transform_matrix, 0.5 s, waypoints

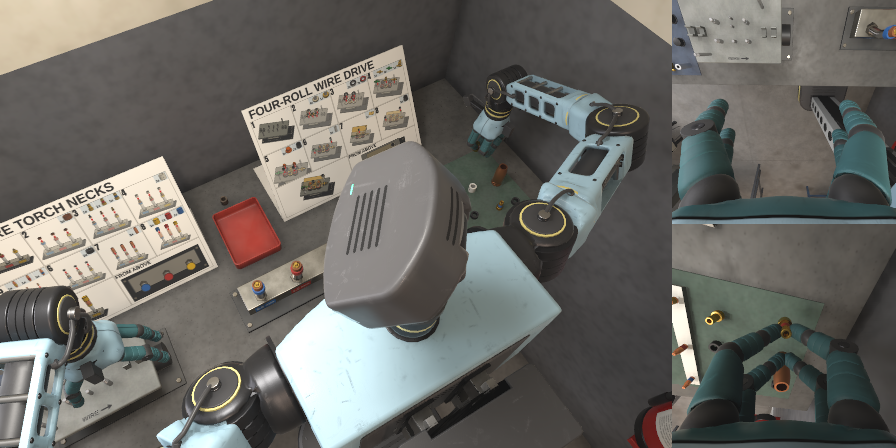R 438 -535 75, 1 -1 -100, 22 -98 1, 5, tips 18 -9 130, 19 13 131, -19 6 130, -19 -4 130. L 244 373 333, 0 0 -100, 0 -100 0, 112, tips 19 66 131, 19 -66 131, -19 -66 131, -19 66 131. Base. Camera -88 165 1079, 45 -23 -86, -49 -87 -2
right matrix: 0.976 0.220 0.008 0.438 0.220 -0.976 -0.006 -0.535 0.006 0.007 -1.000 0.075; gripper: 0.005; thumb: 0.018 -0.009 0.130; index: 0.019 0.013 0.131; middle: -0.019 0.006 0.130; ring: -0.019 -0.004 0.130
left matrix: 1.000 0.000 -0.003 0.244 0.000 -1.000 0.000 0.373 -0.003 0.000 -1.000 0.333; gripper: 0.112; thumb: 0.019 0.066 0.131; index: 0.019 -0.066 0.131; middle: -0.019 -0.066 0.131; ring: -0.019 0.066 0.131
base: 0.000 0.000 0.000

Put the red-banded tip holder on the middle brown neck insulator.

right matrix: 0.786 0.618 -0.001 0.430 0.618 -0.786 -0.001 -0.469 -0.001 0.000 -1.000 0.143; gripper: 0.000; thumb: 0.018 0.004 0.124; index: 0.019 -0.008 0.120; middle: -0.019 -0.014 0.119; ring: -0.019 0.016 0.119
left matrix: 1.000 0.000 -0.001 0.245 0.000 -1.000 -0.001 0.373 -0.001 0.001 -1.000 0.333
base: 0.000 -0.001 -0.001
